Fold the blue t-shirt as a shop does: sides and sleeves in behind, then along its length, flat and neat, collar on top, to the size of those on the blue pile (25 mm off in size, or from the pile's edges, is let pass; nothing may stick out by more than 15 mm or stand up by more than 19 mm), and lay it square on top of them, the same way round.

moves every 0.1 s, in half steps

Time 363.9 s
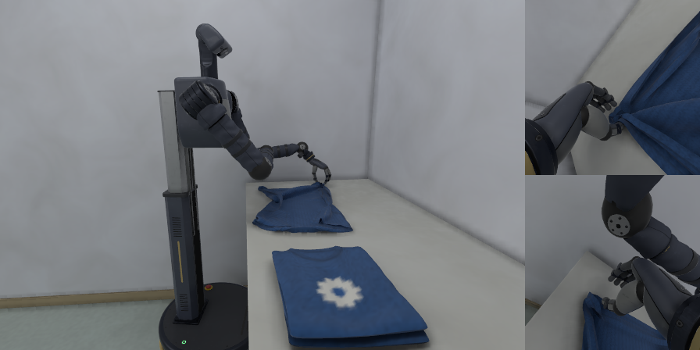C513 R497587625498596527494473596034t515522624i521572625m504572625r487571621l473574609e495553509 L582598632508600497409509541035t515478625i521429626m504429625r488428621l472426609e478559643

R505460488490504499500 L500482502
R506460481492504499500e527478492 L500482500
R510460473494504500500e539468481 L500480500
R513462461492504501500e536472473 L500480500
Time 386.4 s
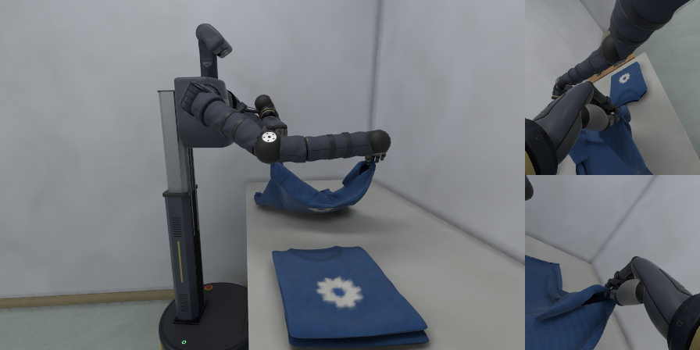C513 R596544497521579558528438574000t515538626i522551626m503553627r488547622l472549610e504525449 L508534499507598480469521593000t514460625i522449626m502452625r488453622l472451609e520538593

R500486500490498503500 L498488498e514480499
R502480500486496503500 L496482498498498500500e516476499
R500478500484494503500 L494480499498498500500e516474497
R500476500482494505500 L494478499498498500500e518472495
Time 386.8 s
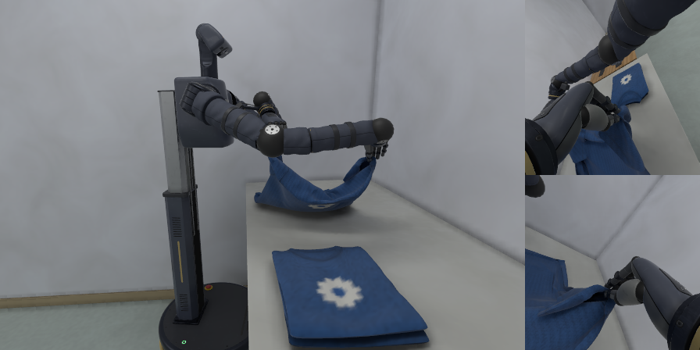C513 R596540496517585550527448581000t515538626i522551626m503553626r488547622l472549610e506520448 L507530499507598479468522592000t514460625i522449626m502452625r488453622l472451609e523534593

R500474500480496506500 L496476498498498500500e515472493
R502474500480496506500 L496476498498498500500e515470493
R502474500480494506500 L494476499498496498500e513472493
R502476502482494505500 L494478499e513470493
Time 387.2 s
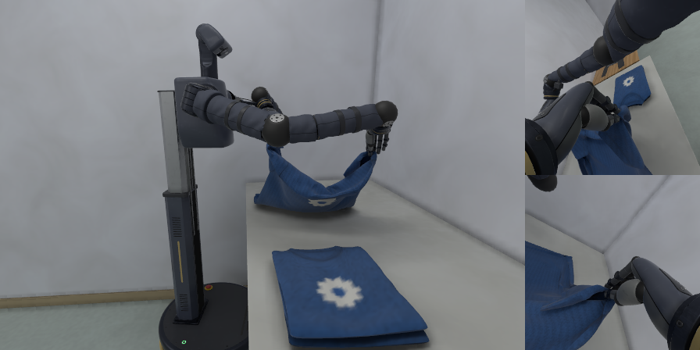C513 R596535496511592537526461588000t515538626i522551626m503553626r488547622l472549610e510512449 L506525498509597478466524591000t514460625i522449626m502452625r488453622l472451609e527527592

R500476502484494505500 L496478498498498500500e514468495
R500480502486496505500 L496482498498498500500e514470499
R500484500488498503500 L496486498e510474499
R500492500492498503500 Le506484500
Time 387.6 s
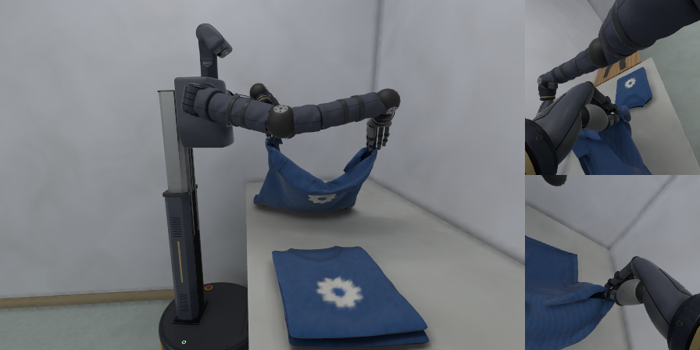C513 R596532495508596529524470592000t515538626i522551626m503553626r488547622l472549610e513506451 L506522498509597477465524590000t514460625i522449626m502452625r488453622l472451609e529521591

L500496500
hold
R500498500
hold
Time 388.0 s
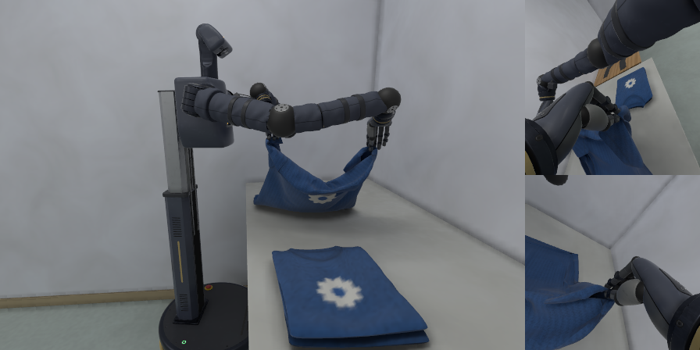C513 R596532495507596528524471593000t515538626i522551626m503553626r488547622l472549610e514506452 L506522498509597477465524590000t514460625i522449626m502452625r488453622l472451609e530520591

L498500500
R498498500
R498498502 L498500500
hold
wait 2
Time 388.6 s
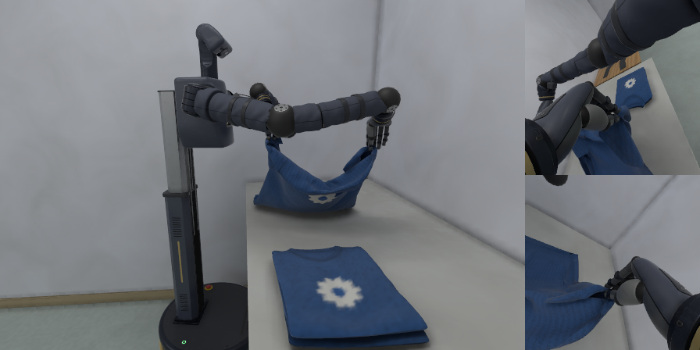C513 R596531496507596528524471593000t515538626i522551626m503553626r488547622l472549610e513506451 L506522498509597477465524590000t514460625i522449626m502452625r488453622l472451609e530521591

R502504500 L490504499500502500500e502496500
R504508502500502500500 L482508498500504500500e504488502
R508510501500504500500 L478512496500506500500e508480503
R508510501500506498500 L475514494500508500500e510474505
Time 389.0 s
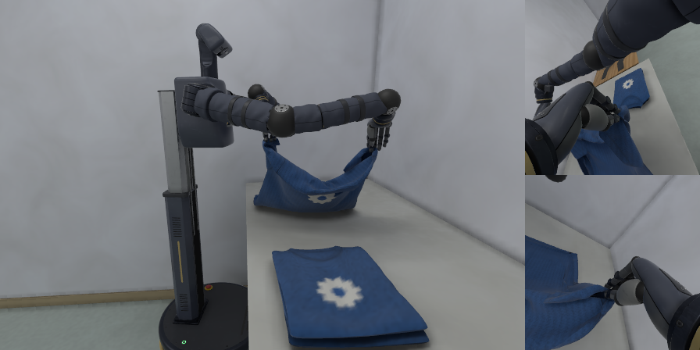C513 R597533496507596528526471592000t515538626i522551626m503553626r488547622l472549610e514506452 L502523497508597477467524591000t514460625i522449626m502452625r488453622l472451609e531518591

R510514501500506498500 L471518492500510500500e510470503
R510514499500506500500 L467518493500510500500e510470501
R512516501500506500500 L465520493500510500500e510470497
R512516501500508500500 L465520491500512500500e507470493
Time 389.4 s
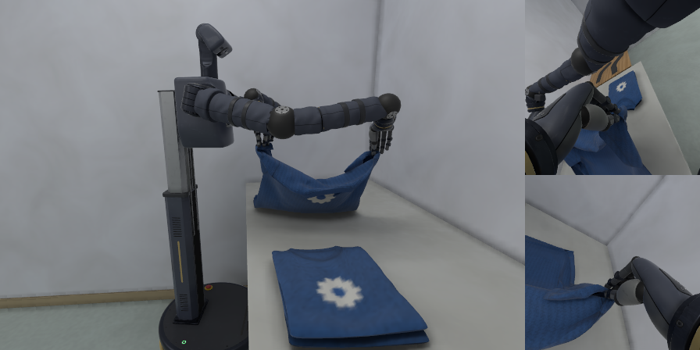C513 R599536496509596528530471591000t515538626i522551626m503553626r488547622l472549610e514507453 L496527495507597477474524593000t514460625i522449626m502452625r488453622l472451609e533512591

R512518501500508500500 L465520491500512502500e508470495
R510516501500506500500 L465518493500510502500e505468492
R508514501500506500500 L467518495500510500500e505464490
R508510501 L471516494500508500500e505468490
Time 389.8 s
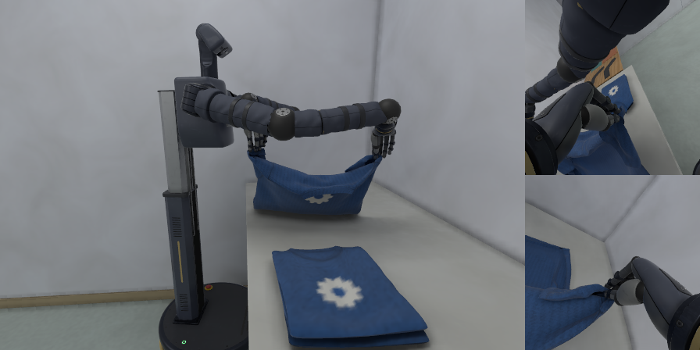C513 R602540496510596528535471589000t515538626i522551626m503553626r488547622l472549610e514509454 L488532494505597476482524595000t514460625i522449626m502452625r488453622l472451609e534505589

R508510501500504498500 L477512494500508500500e503478492
R508508501500504498500 L482510496500506500500e501482492
L488506499e502490496
Le502494500
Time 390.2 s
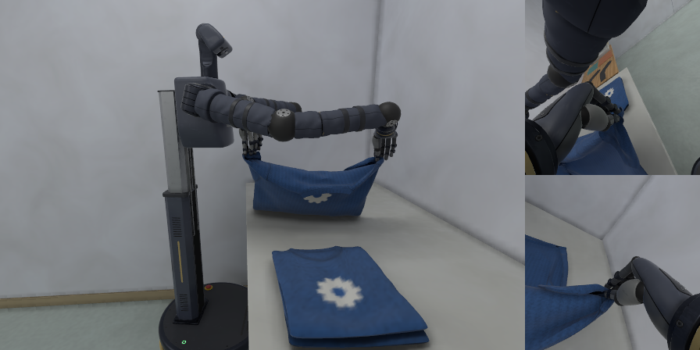C513 R603541496512595527536470588000t515538626i522551626m503553626r488547622l472549610e514509455 L484534493504597476486524596000t514460625i522449626m502452625r488453622l472451609e534501587

hold
hold
hold
hold
L502498500
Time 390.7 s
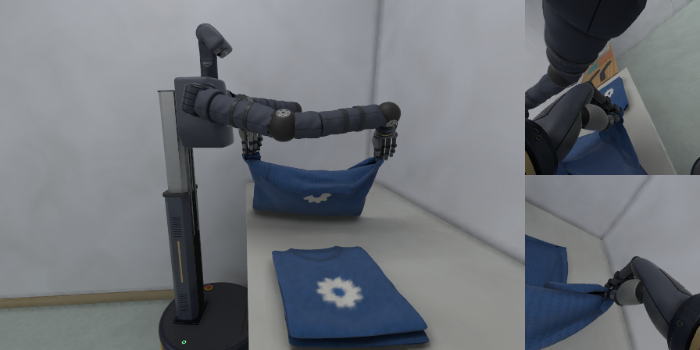C513 R603541496512595527536470588000t515538626i522551626m503553626r488547622l472549610e514509455 L484534493504597476485524596000t514460625i522449626m502452625r488453622l472451609e534500587

hold
hold
hold
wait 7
R499508492498502502500 L500510494
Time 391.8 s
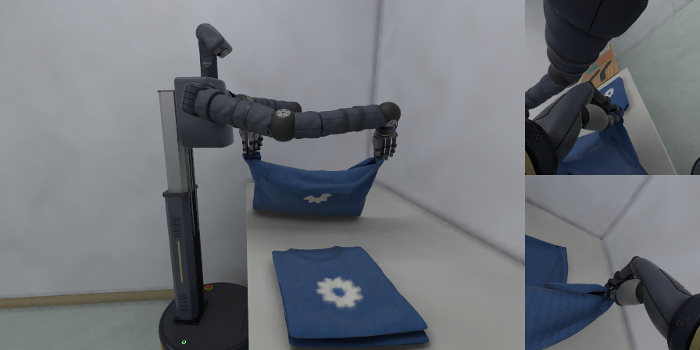C513 R603541496512596527537470588000t515538626i522551626m503553626r488547622l472549610e514509455 L485534493504597476485524596000t514460625i522449626m502452625r488453622l472451609e534500587

R499518484498506502500 L501522486498500500500
R498524478498506500500 L501528482498498500500
R500526476498506500500 L501532482
R500530476498508502500 L500534480498498500500e489542491
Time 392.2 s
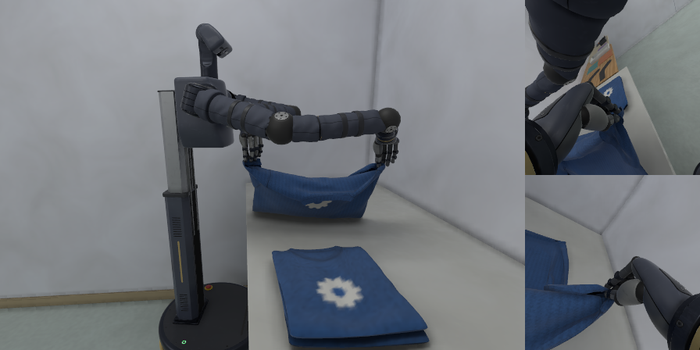C513 R603546492512596525540472587000t515538626i522551626m503553626r488547622l472549610e513511453 L485540489504597476484525596000t514460625i522449626m502452625r488453622l472451609e533504586

R498534476496510502500 L500538480498496500500e481564490
R498536474496510500500 L500542480e475574490
R498538470496510500500 L500546478498496498500e473574494
R498542470496510502500 L500548478498496498500e469572495
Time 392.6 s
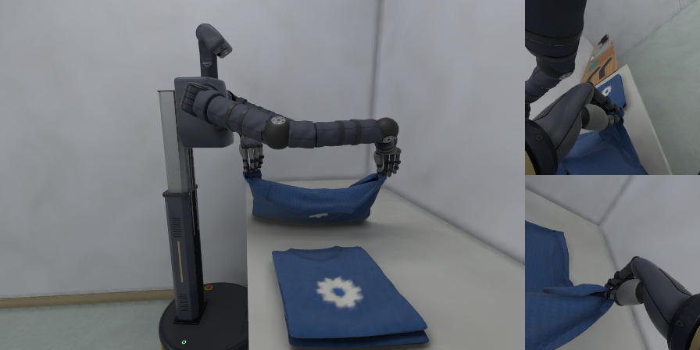C513 R603555485512597522548475584000t515538626i522551626m503553626r488547622l472549610e510514451 L485550484505597474482526595000t514460625i522449626m502452625r488453622l472451609e529519584

R498544470496510502500 L500550478498496500500e466572497
R498546470496510502500 L500554480498496500500e458578501
R498550472496512502500 L500556480498496498500e448584504
R498550474496512500500 L500556480498496498500e442582507
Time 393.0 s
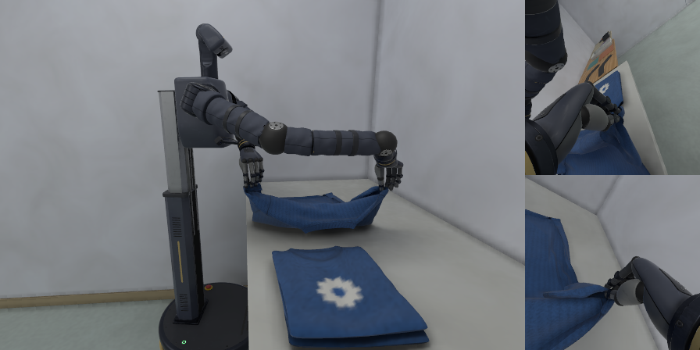C513 R602564479512597519554478581000t515538626i522551626m503553626r488547622l472549610e508518449 L486560480506596474479527594000t514460625i522449626m502452625r488453622l472451609e520536584

R496550474496512500500 L501556482498496500500e437578509
R496550472494512502500 L501558484496496500500e435574511
R496552472494512504500 L501558484496496498500e443560511
R496552474494510504500 L501558486496496498500e447548510
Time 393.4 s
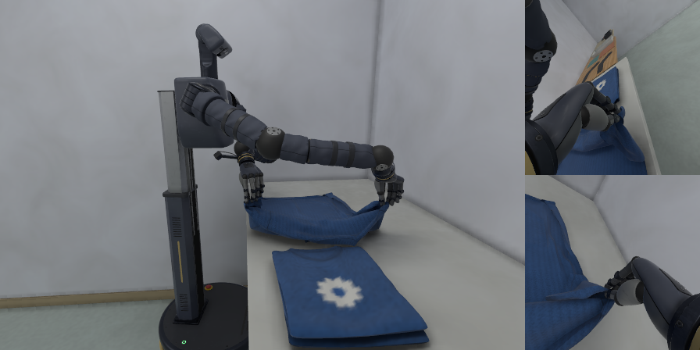C513 R601577472511598514563482576000t515538626i522551626m503553626r488547622l472549610e506522449 L486574475507596472477529593000t514460625i522449626m502452625r488453622l472451609e506551586

R496550480494510504500 L501554488496496498500e449540510
R495548488494508504500 L500552496
R496544498496506502500 L498546502500498500500
R497540506 L499542510
